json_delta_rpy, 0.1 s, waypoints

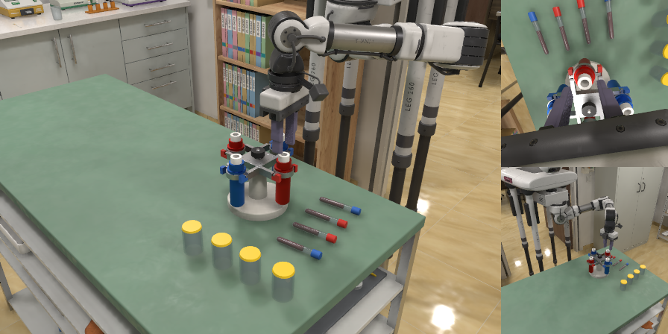R 672 69 179, 0 0 -100, 100 0 0, 38. Base. Camera 1400 506 608, -71 -50 -50, -58 81 0

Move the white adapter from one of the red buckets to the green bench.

{"arm": {"position": {"x": 0.8, "y": 0.0, "z": -19.6}, "rotation": {"roll": -0.5, "pitch": -0.1, "yaw": -0.1}, "grip": 0.16}, "base": {"forward": 0.1, "left": 0.6, "turn_left": 0.0}}
